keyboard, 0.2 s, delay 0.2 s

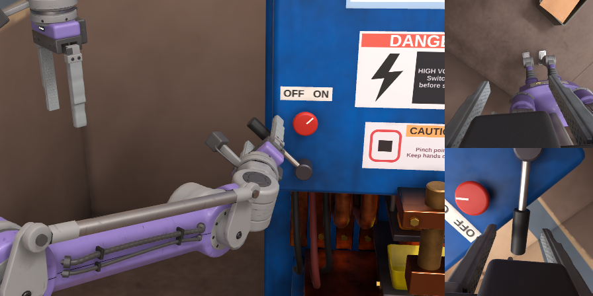R 63 462 1080, 13 0 99, -70 70 9, 60. L -242 354 935, 0 100 0, 61 0 -79, 80. Camera 1695, -1 41 91, 100 2 0

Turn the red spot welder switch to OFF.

R> d12 r3 s14
